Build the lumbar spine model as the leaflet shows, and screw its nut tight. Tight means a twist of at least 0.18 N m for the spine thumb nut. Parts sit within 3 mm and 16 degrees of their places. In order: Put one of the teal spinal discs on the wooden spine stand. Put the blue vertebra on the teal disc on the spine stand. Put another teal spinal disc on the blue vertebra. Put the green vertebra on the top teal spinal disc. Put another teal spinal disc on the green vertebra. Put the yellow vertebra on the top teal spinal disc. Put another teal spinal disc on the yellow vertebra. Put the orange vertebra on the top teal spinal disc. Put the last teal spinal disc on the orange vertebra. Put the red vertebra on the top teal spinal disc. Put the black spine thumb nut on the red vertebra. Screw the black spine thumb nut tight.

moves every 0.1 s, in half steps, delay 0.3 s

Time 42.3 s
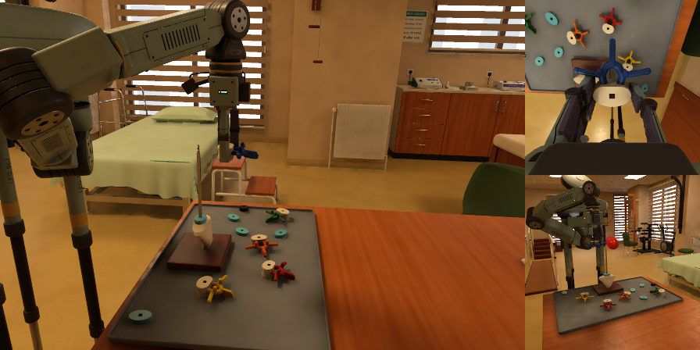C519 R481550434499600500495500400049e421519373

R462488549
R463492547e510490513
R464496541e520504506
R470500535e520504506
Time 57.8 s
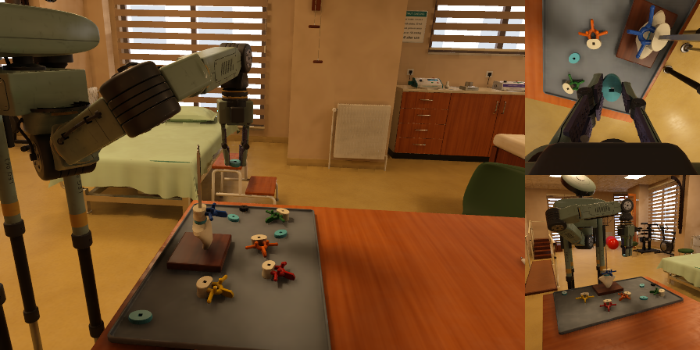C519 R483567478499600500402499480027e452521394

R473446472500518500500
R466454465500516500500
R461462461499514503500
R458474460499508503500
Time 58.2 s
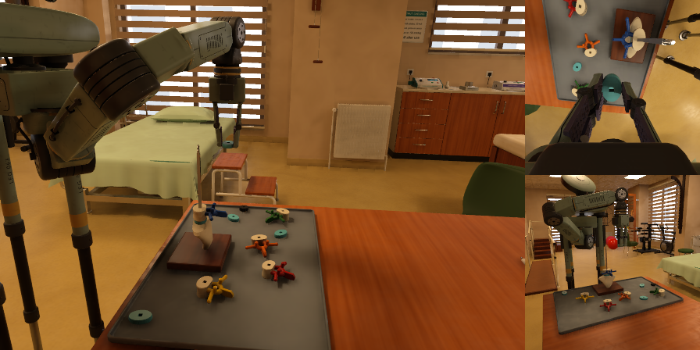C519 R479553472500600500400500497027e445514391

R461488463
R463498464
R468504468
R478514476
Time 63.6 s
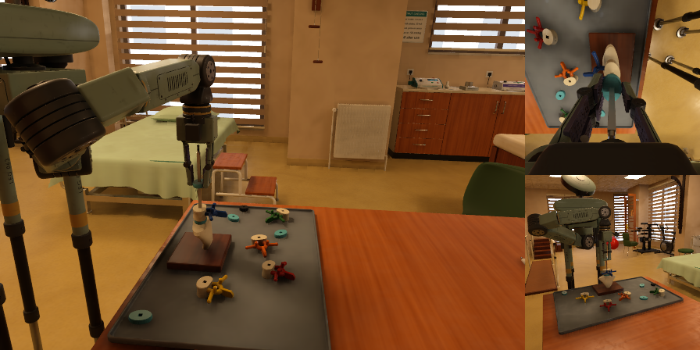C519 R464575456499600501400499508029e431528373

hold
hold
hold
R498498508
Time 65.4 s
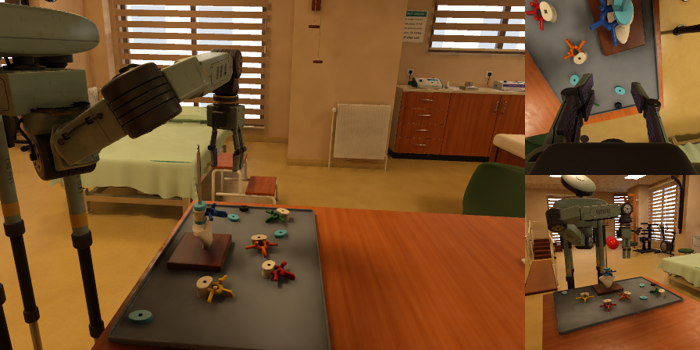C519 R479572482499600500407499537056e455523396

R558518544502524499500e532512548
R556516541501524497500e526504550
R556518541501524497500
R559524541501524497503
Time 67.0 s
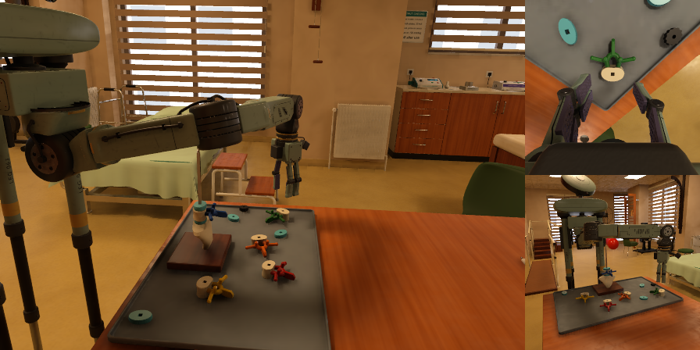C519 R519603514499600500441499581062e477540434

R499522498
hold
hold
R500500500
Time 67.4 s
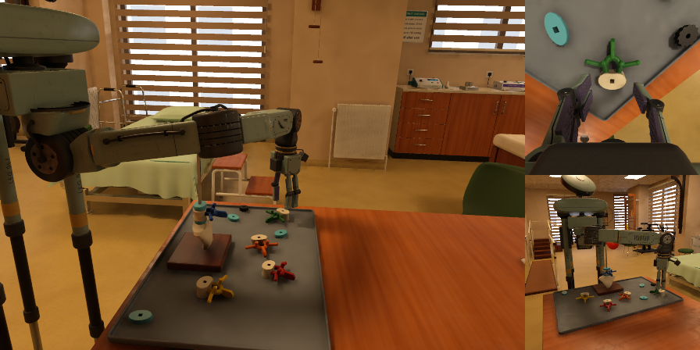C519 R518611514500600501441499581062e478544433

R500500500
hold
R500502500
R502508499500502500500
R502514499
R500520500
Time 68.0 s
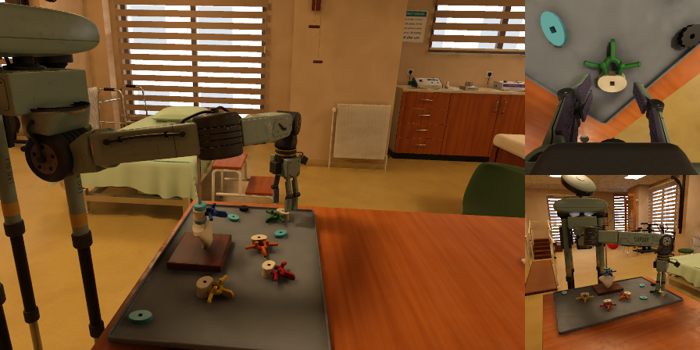C519 R518613514500600501441499580062e478544433

R498524501
R501524502500502500500
R501522502
R500520500
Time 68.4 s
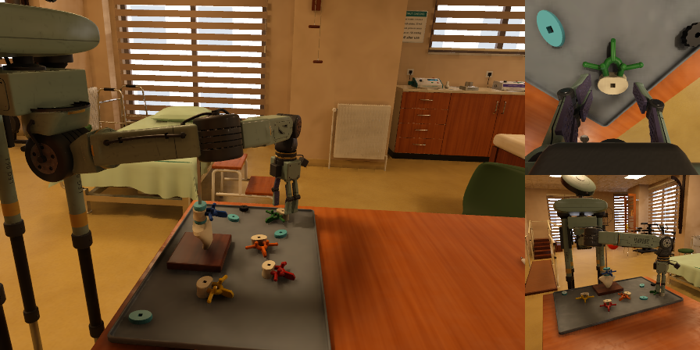C519 R518616514500600501441499581062e479546433

R500514500
R501510502500502500500
hold
R500502500
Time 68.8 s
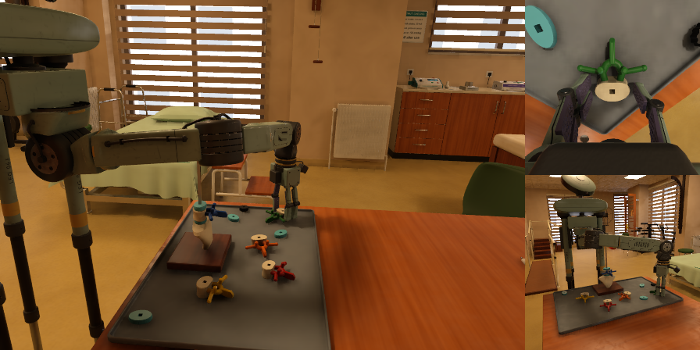C519 R518620514500600501442499582062e479548433

hold
hold
R497500499500500500496
R497500499500500500474
hold
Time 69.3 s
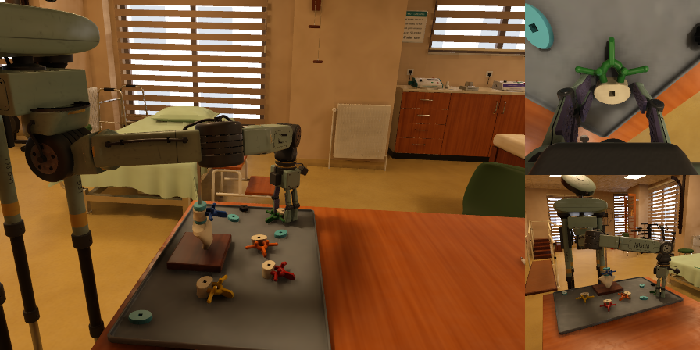C519 R519622514500600501443499582062e479549434

hold
hold
hold
hold
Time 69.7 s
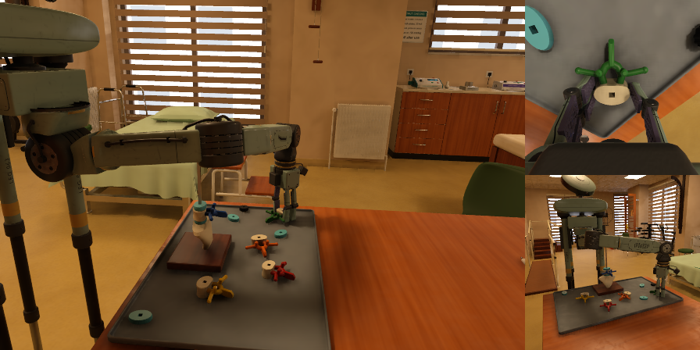C519 R518622514500600501443499582048e479549433

hold
hold
hold
hold
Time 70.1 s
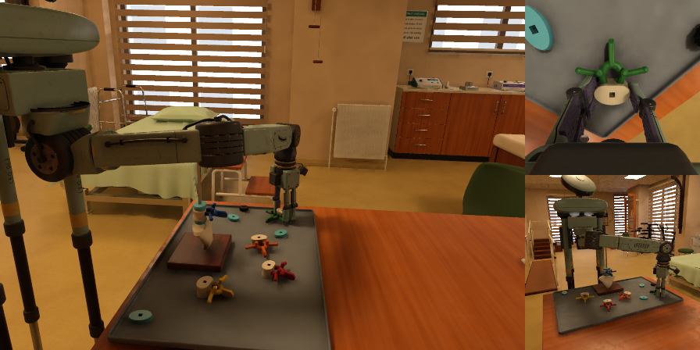C519 R518622514500600501443499582047e479549433

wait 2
R500498500
R499496498
R499490498
R501486497
R501484497
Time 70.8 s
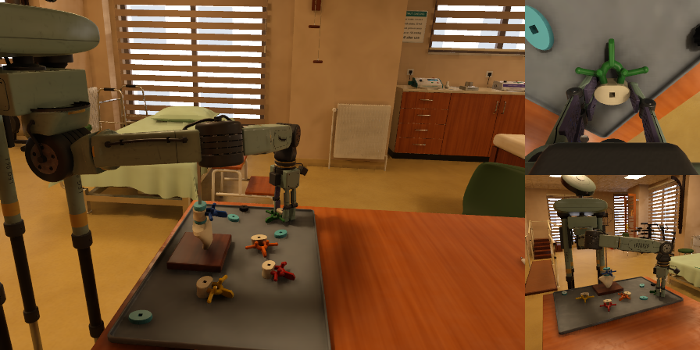C519 R518622514500600501443499582047e479549433

R500482500
R498474501
R498464501500498500500
R498454497500492500500
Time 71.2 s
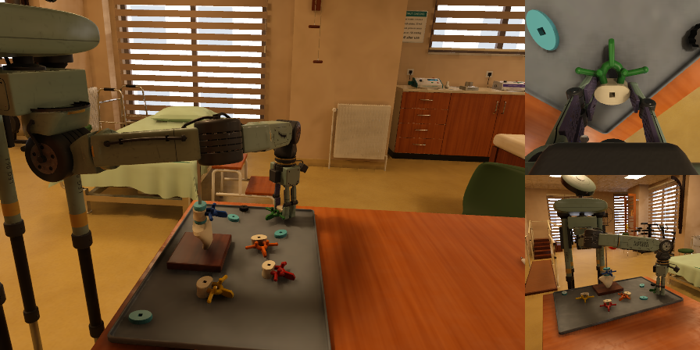C519 R518619513500600501443499582047e479547433

R495446492500486500500
R492444486500476500500
R489444483500468500500
R486444481498466501500
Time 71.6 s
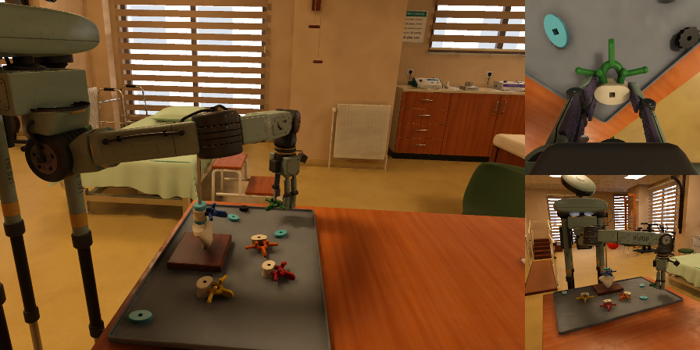C519 R518610513500600501439499580047e478544432

R485442479498464501500
R486444481500464500500
R487446480501464502500
R487448480499466503500
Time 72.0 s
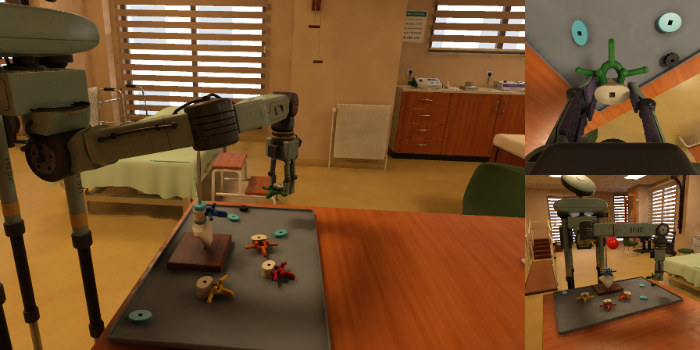C519 R515597509500600500423500563047e476538428

R485450479498466501500
R482452478500464500500
R482456478500464500500
R482458478498466501500
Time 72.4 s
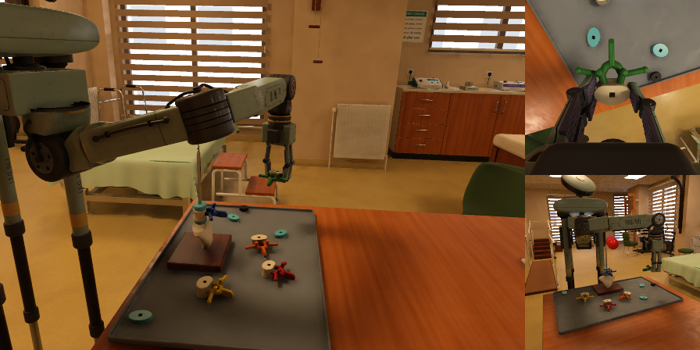C519 R512585505499600501408499540047e473533424

R483458477498466501500
R482458478500466500500
R479458478500464500500
R480460475498464501500
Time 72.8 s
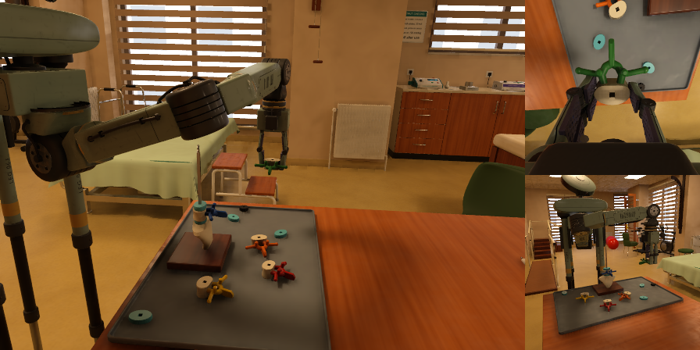C519 R508575500500600500401500514047e471529419

R481462477499464503500
R481464477501464502500
R481466477500466500500
R478468476498466501500
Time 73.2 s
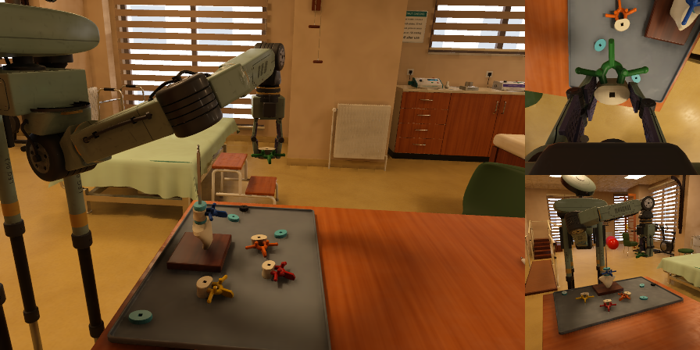C519 R503566494500600500401500486047e468527415

R476470477498466501500
R476470477500464500500
R477468474500464500500
R477466474498466501500e484488482
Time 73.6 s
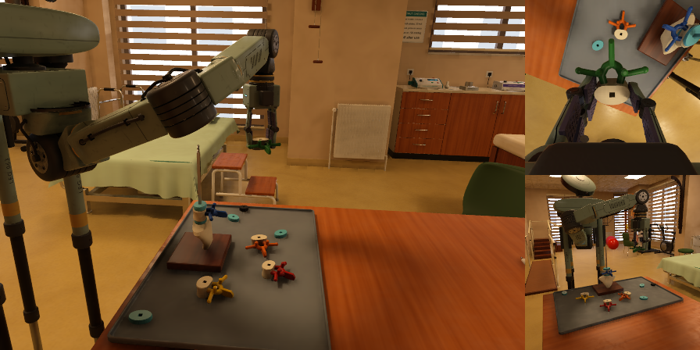C519 R499559489499600500408499460047e466526411

R477466474498466501500e476476480
R474466474501464502500e477480479
R470468471501464502500e483494477
R467474466498466501500
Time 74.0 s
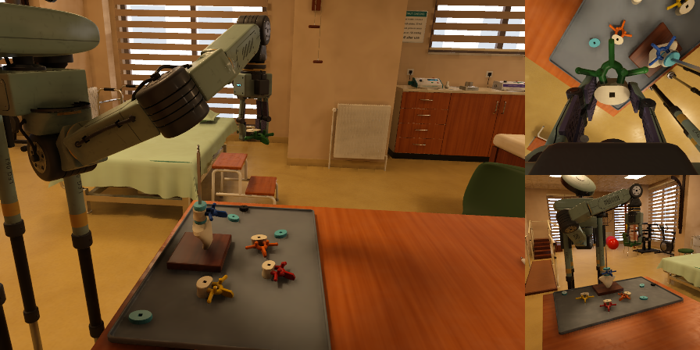C519 R493552484499600500423500437047e463525406

R464480466498466501500e478494472
R461482463500464500500e466486465
R456486459500464500500e466496460
R455494458498468501500e460494459
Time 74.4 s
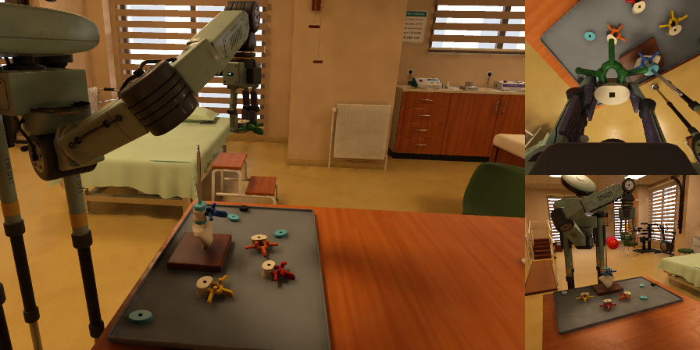C519 R487545477499600500442500418047e458522401

R457500461499470503500e458494460
R451502460499472503500e460502459
R448502459500474500500e452500457
R454504460500476500500e454502460
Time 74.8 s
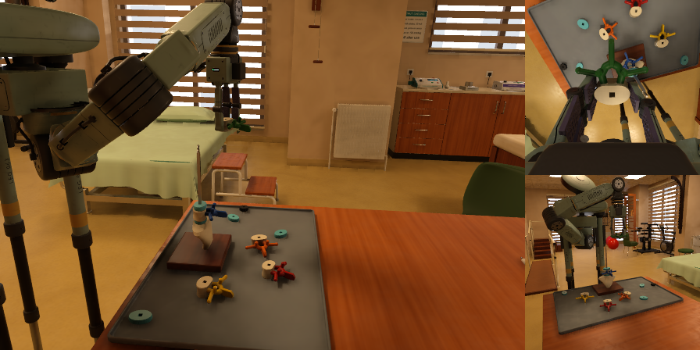C519 R477543468500600500466500406047e450521392

R461504463499478503500e458502467
R474512474499486503500e461496475
R486518485498492501500e474500481
R494520494e491506489
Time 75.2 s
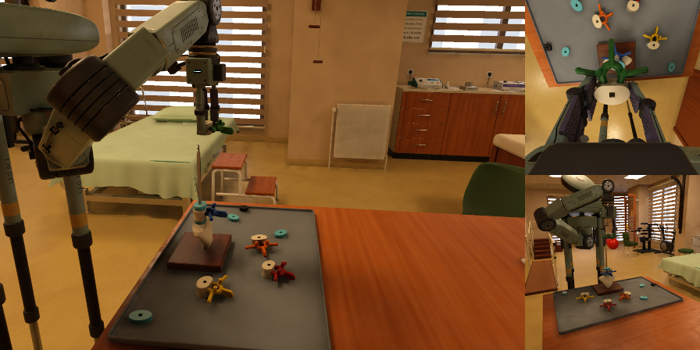C519 R467544459500600500485500401047e440521383

R501516497
R502508499
hold
hold
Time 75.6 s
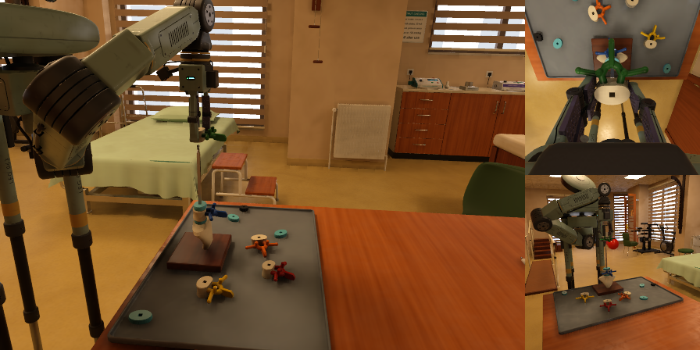C519 R464548456499600499490499400047e435521379

R500502500
R500506500
R500508500
R498508501
R498510501
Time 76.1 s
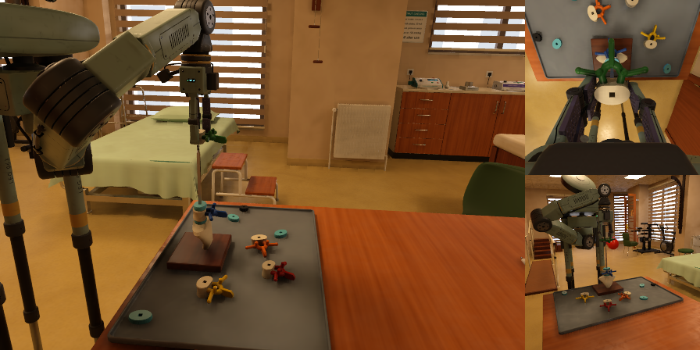C519 R464548456499600499490499400047e435522378

R500510500
R501510502
R501510502
R500508500
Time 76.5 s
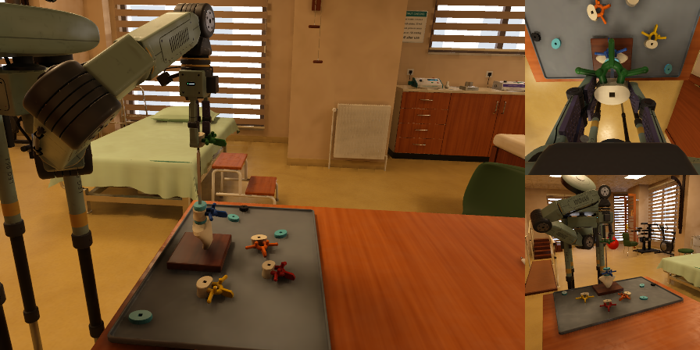C519 R464550456499600499490499400047e435523378

R500508500
R500508500
R500510500
R500510500
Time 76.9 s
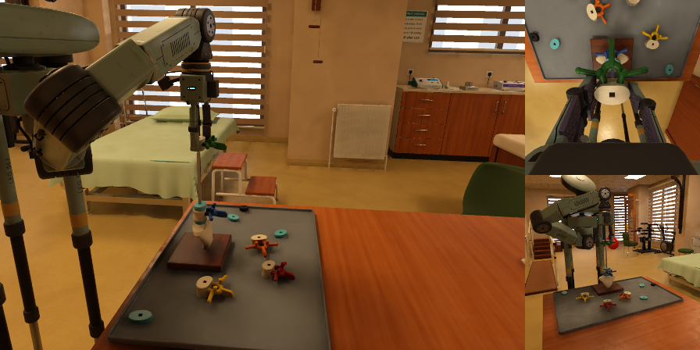C519 R464552456499600499490499400047e435524378

R500510500
R500508500
hold
R501502502
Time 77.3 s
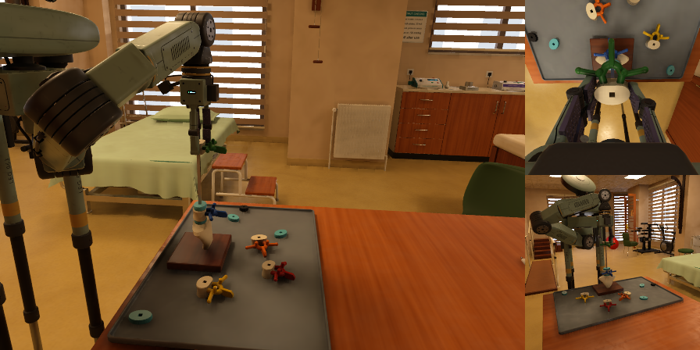C519 R464555456499600499490499400047e435525377

hold
hold
R500504500
R500510500502500499500
R500516500
